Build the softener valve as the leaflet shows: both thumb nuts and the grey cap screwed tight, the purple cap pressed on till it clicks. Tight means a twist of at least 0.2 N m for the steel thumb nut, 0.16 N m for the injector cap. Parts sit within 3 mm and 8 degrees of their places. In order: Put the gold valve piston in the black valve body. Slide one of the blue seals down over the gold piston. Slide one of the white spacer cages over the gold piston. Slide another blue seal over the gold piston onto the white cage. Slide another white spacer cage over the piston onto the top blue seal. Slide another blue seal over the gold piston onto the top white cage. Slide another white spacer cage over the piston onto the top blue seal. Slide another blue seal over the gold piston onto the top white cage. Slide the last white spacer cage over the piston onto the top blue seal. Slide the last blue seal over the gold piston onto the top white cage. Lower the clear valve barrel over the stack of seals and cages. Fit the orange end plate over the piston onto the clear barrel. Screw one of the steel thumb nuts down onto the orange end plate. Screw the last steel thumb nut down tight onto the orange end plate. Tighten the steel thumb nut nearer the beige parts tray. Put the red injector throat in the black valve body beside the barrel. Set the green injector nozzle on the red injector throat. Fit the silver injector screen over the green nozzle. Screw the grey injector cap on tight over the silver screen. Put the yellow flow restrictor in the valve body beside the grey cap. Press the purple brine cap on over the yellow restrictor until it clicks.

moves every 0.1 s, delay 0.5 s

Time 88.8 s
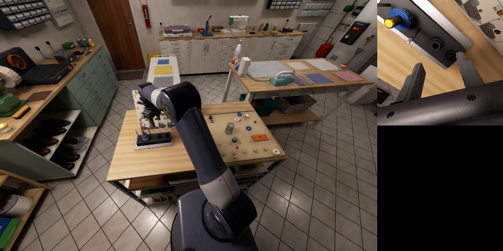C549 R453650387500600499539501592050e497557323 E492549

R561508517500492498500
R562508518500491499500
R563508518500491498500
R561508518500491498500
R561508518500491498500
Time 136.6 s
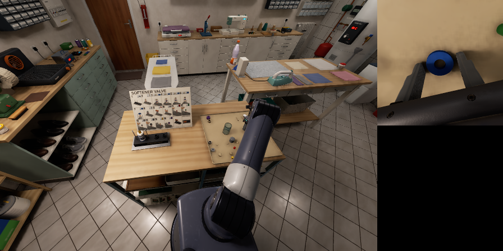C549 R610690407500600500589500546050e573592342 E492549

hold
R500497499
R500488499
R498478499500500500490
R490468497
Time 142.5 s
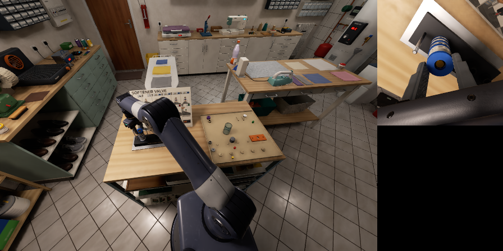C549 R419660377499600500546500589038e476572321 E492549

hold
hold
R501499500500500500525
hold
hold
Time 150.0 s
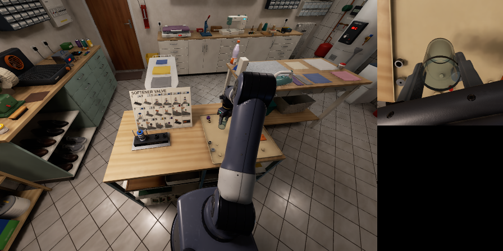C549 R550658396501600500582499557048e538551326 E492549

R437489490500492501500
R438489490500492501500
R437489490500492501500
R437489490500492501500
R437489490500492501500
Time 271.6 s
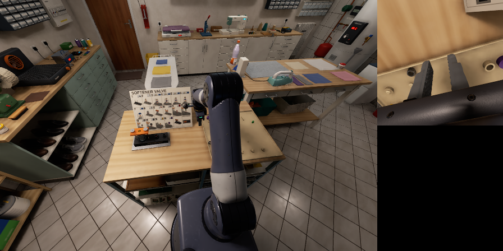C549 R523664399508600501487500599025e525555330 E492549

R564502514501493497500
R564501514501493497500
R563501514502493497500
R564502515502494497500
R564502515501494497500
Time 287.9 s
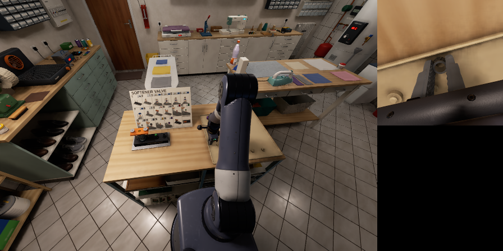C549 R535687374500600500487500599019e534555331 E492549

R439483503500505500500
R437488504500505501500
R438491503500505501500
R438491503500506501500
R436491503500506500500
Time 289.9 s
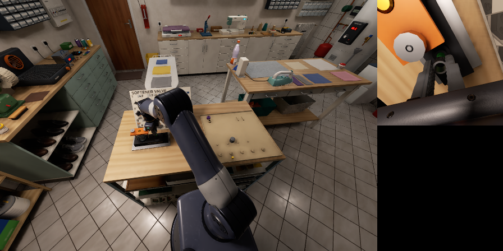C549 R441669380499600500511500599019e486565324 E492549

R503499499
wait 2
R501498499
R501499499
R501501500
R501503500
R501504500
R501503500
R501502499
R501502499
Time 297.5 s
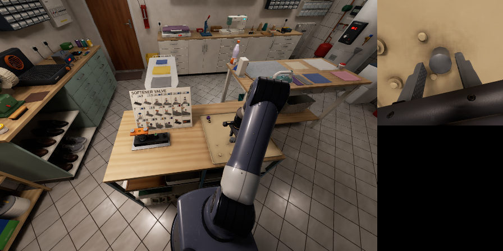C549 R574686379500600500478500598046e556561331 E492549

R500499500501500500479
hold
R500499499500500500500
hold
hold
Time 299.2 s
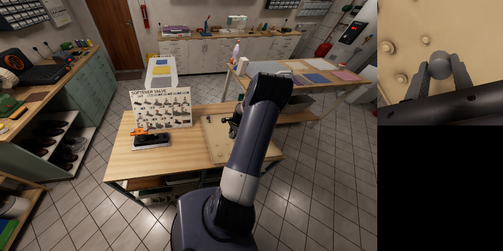C549 R566672379500600501474500596032e547550323 E492549

R437494500500476501500
R438494500500475500500
R437493500500474500500
R437493500500474501500
R439494500500474501500
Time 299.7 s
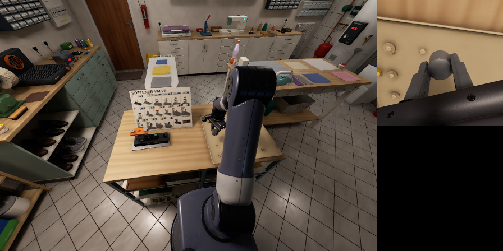C549 R533665379500600500441500581032e530546320 E492549

R438494501500474501500
R438494501500476501500
R437494500500477501500
R437494500500478501500
R441497500500481501500
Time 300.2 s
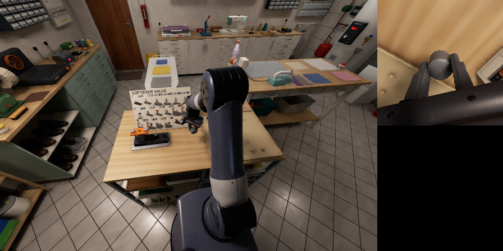C549 R498662380501600500410500544032e514547319 E492549

R444500500500484501500
R452506500500488501500
R463512500500492501500
R477516500500495500500
R491515500
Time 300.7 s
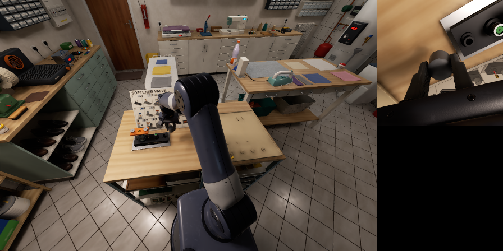C549 R463659380500600500400500500032e498554320 E492549

R499510500
hold
R501500499
hold
hold
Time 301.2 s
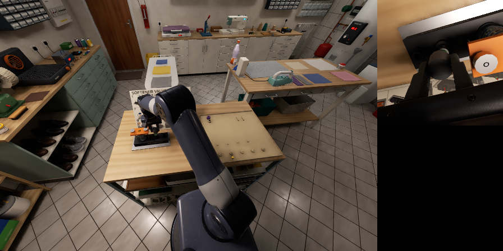C549 R442665380501600500402500482032e487564323 E492549

hold
R502499499
R503498499
R503498500
hold
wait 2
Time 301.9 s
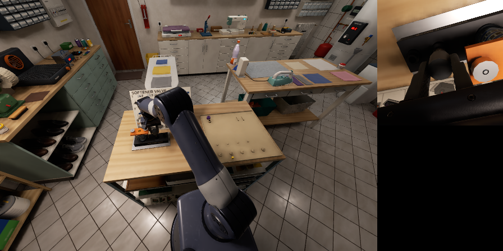C549 R442667380500600500401500483032e487564323 E492549

hold
R501501499
R501504499
R501505499
R501504499
R501504499
R501504499
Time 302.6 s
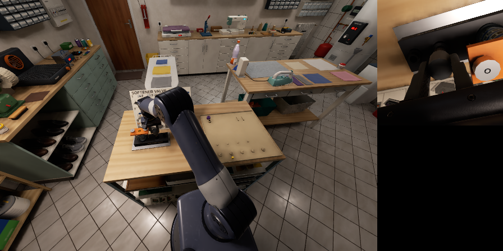C549 R442666380500600500401500483032e487564323 E492549

R502504499
R502504499
R501504500
R501505500
R501505499
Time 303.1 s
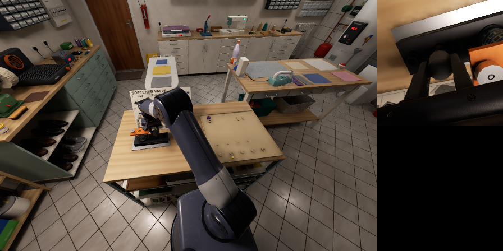C549 R442670380500600500401500483032e486566324 E492549

R501504499
R501503499
R501504499
hold
hold
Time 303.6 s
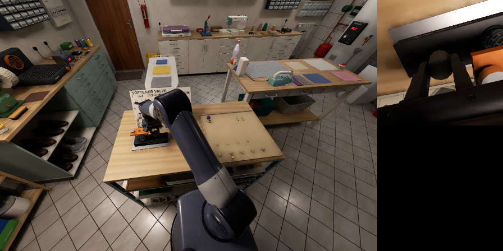C549 R442673380500600500401500483032e486567325 E492549

R501499499
hold
hold
hold
hold
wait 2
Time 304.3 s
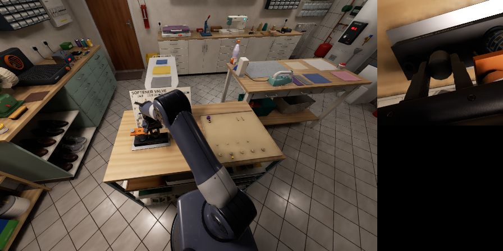C549 R442674380500600500401500483032e485568325 E492549

R501499499500504500500
R501499499501523500500
R501499499501544500500
R501499499500553500500
R501499499500555500500
R501499500501556500500
R501499500501555500500
R501499500500555500500
R501499500500556500500
R501499500501557500500
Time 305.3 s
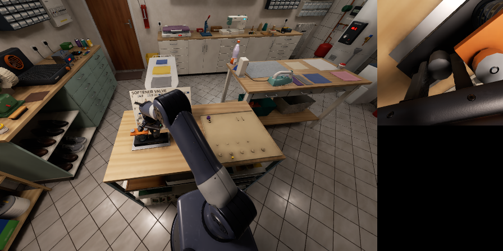C549 R442674380500600500412500547032e485568325 E492549

R501499500501556500500
R501499500501556500500
R501499500501555500500
R501499500501556500500
R501499501501555500500
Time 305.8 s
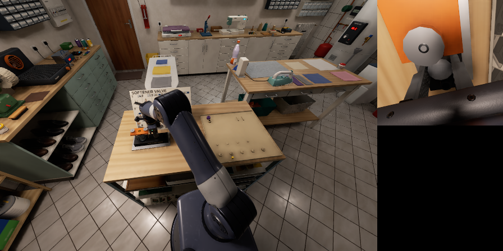C549 R442674380500600500497500600032e485568325 E492549

R501499501501555499500
R502499501501555499500
R502499500501556499500
R502499500501555499500
R502499500500555499500
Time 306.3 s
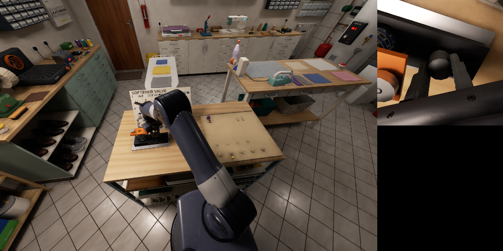C549 R442674380499600500586501551032e485568326 E492549

R502499500500556499500
R502499500500556499500
R502499500500555499500
R502499500500555499500
R502499499500556500500
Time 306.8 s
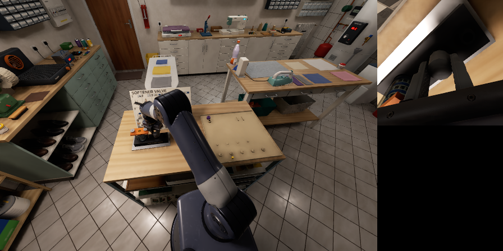C549 R442674381499600500587501450032e486567325 E492549

R502499499500556500500
R502499499500551500500
R502499499500532500500
hold
R502499499500502500500
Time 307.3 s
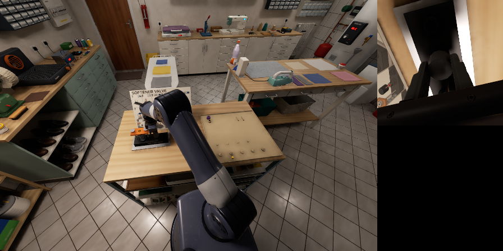C549 R442674381499600501499501400032e486567325 E492549

hold
hold
R502499499500499500514
R502499499500499500506
R501499500500496500500
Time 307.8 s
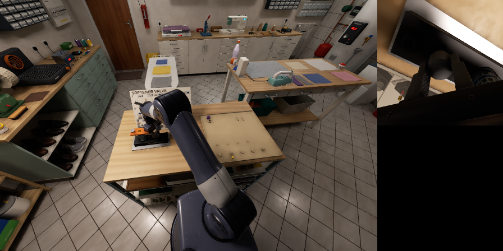C549 R442674380499600501442500418032e486567325 E492549

R500499500500476500500
R501499499500455500500
R501499498500446500500
R501499499500444500500
R501499500500444500500
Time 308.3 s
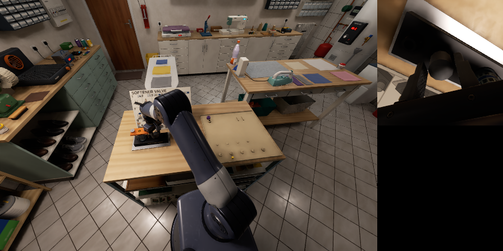C549 R442674380500600500443500418038e486567325 E492549

R501499500499443500500
R501499499499443500500
R502499499500443500500
R502499499500443500500
R501499499500444500500
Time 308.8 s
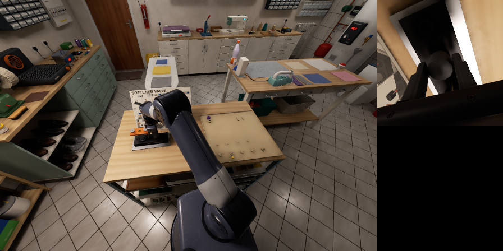C549 R442674381500600501527501404038e485568325 E492549

R501499499500444500500
R501499499500445500500
R501499500499445500500
R501499500499444500500
R501499499500444500500
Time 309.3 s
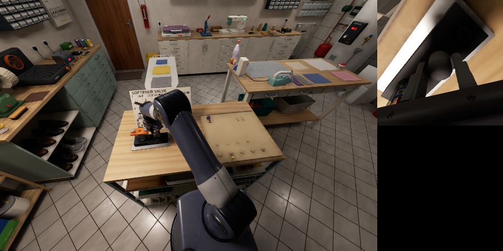C549 R442674381500600501598500479038e485568325 E492549

R501499499500444500500
R501499499500444500500
R502499500500443500500
R502499499500443500500
R501499499500443500500
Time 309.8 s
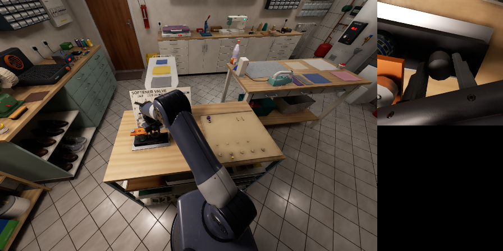C549 R442674381500600500565500576038e485568325 E492549

R501499499500444500500
R501498500500448500500
R501498500500468500500
R501499499500489500500
hold
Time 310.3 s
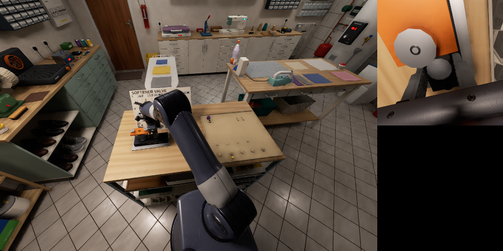C549 R442675381500600501464499593038e485568325 E492549

hold
R501499500500500500486
hold
hold
hold
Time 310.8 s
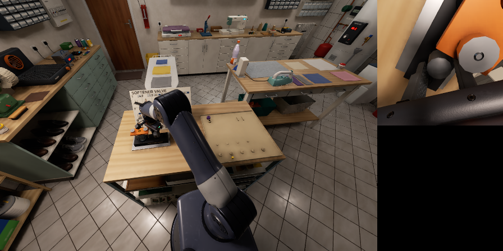C549 R442674381500600501417499555038e485568325 E492549

R501499500500505501500
R501499500500524501500
R501499500501545500500
R501499500501554500500
R501499500501557501500
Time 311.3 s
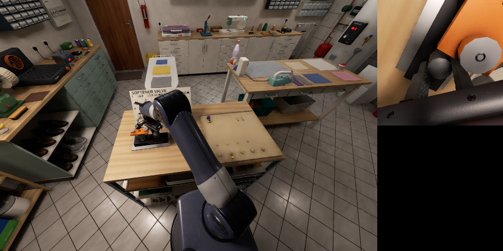C549 R442674381500600500417500555032e485568325 E492549

R500499500501558501500
R500499500501556500500
R500499501501556500500
R500499501501557500500
R501499501501557500500
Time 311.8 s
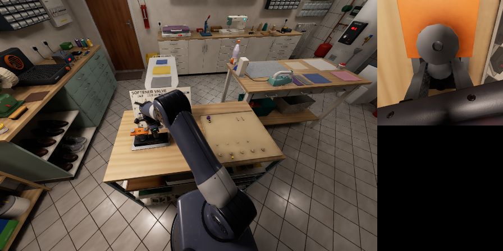C549 R442674381500600500481500598032e485568326 E492549

R501499501502557500500
R501499501502557500500
R501499501501557499500
R501499501501557499500
R501499501501556499500
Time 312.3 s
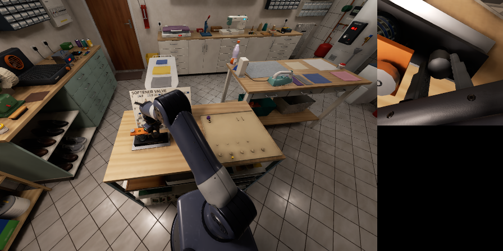C549 R442675380499600499577501564032e485568326 E492549

R502499501501557499500
R502499501500557500500
R502499501500557500500
R502499501500557499500
R502499501500557499500
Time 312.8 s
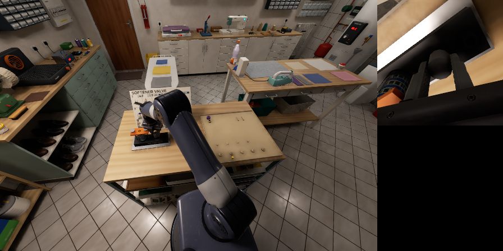C549 R442675380499600500593501463032e485568325 E492549

R502499501500556500500
R502499500500557500500
R502499500500553500500
R502499500500533500500
R502499500500511500500
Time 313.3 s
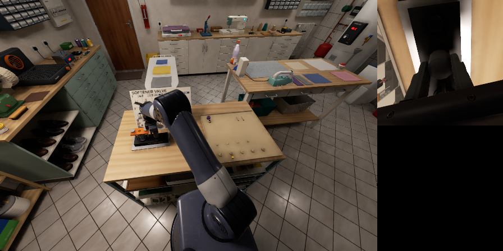C549 R442675381499600500511501401032e485568326 E492549

hold
hold
R502499500500500500514
R502499500500500500506
hold
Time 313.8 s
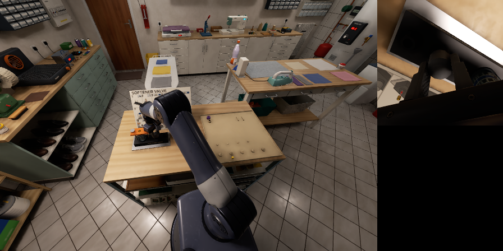C549 R442675381499600500442500418032e485568326 E492549

R501499499
R501499499500496500500
R501499499500476500500
R501499499500455500500
R501499499500445500500
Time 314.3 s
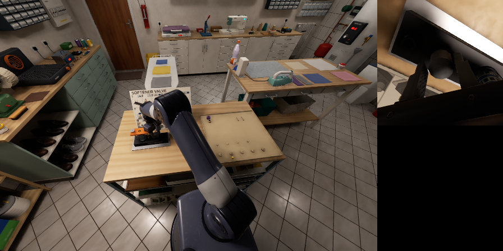C549 R442675381499600500442500419038e485568326 E492549

R501499499500443500500
R501499499500444500500
R502499499500444500500
R502499499500443500500
R501499500500445500500
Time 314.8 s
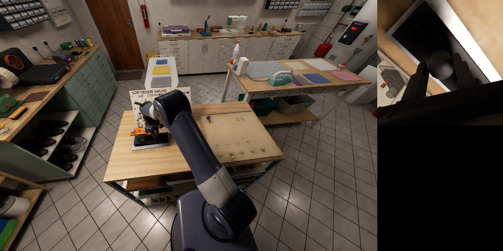C549 R442675381500600500495500400038e485568326 E492549

R501498500499444500500
R501499499499444500500
R501499499500444500500
R501499499500444500500
R501499499500444500500
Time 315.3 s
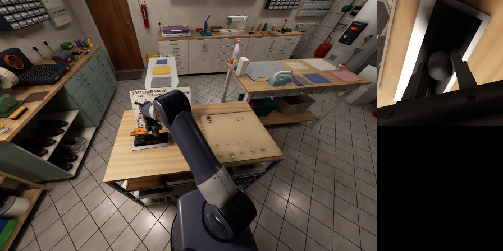C549 R442675381500600501586501449038e485568325 E492549

R502499499500444500500
R502499499500444500500
R501499500499443500500
R501499500499445500500
R501499499500445500500
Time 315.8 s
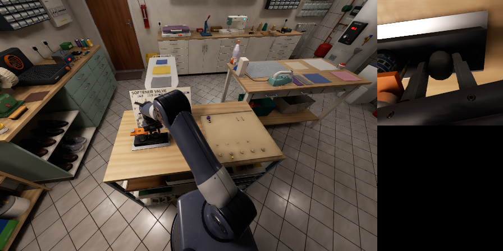C549 R442675381500600501586500551038e485568325 E492549

R501499499500443500500
R501499499500443500500
R502499499500445500500
R502499499500448500500
R501499499500467500500
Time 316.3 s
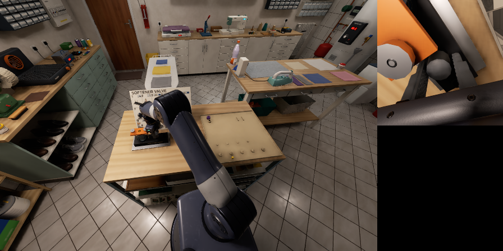C549 R442675381500600500497500600038e485568326 E492549

hold
hold
hold
R501499499500500500486
hold
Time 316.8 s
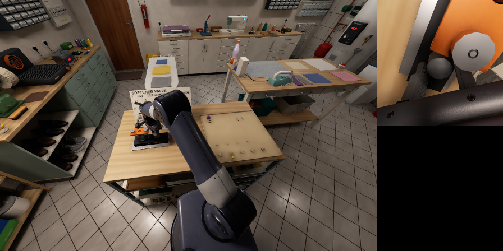C549 R442675381500600501418500557038e485568325 E492549

hold
R501499500
R501499500500513501500
R501499500501536501500
R501499500501551500490
R501499500501555500500
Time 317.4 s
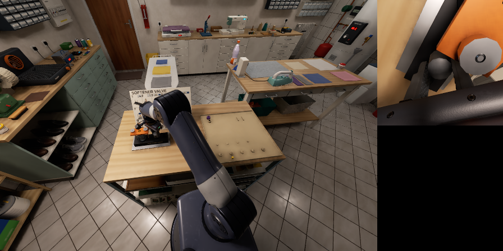C549 R442675381500600500417500556032e485568325 E492549

R501499500501557501500
R501499500501556500500
R501499500501556500500
R501499501501556500500
R501499501501556500500
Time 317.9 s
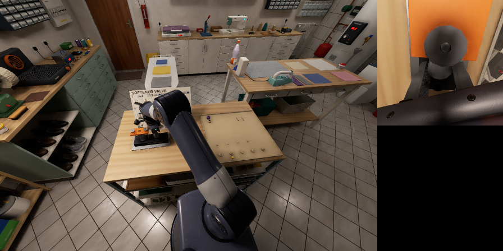C549 R442675381500600500471500596032e485568326 E492549

R501499501502557500500
R501499501502557500500
R501499501501557499500
R501498501501556499500
R501498501501556499500
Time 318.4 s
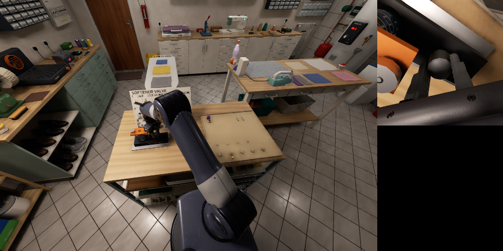C549 R442675380499600499570501572032e485568326 E492549

R502498501501556499500
R502498501501556499500
R502498501500557499500
R502498501500556499500
R502498501500556499500
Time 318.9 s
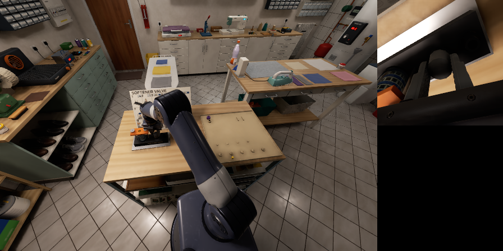C549 R442675380499600500596501472032e485568326 E492549

R502498500500556500500
R502498500500556500500
R502498500500556500500
R502498500500544500500
R502498500500520500500
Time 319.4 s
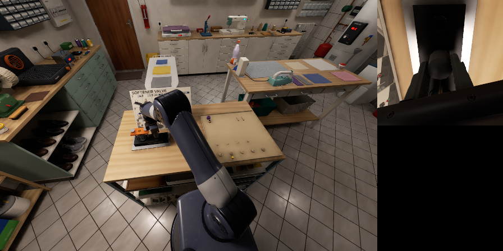C549 R442675381499600501521501402032e485568326 E492549

hold
hold
R502498500500500500515
R502498500500500500506
hold
